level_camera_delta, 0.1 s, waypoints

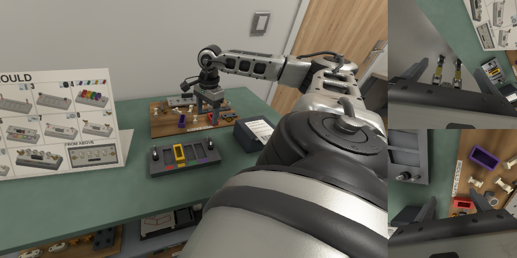R 50 328 476, 1 100 0, -58 0 81, 79. L -341 99 117, 0 100 0, 59 0 80, 110. Base. Head -53 40. Camera 403, 0 64 77, 100 0 0

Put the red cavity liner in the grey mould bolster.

R522507536500533500500 L500500500 B500500500 E502499
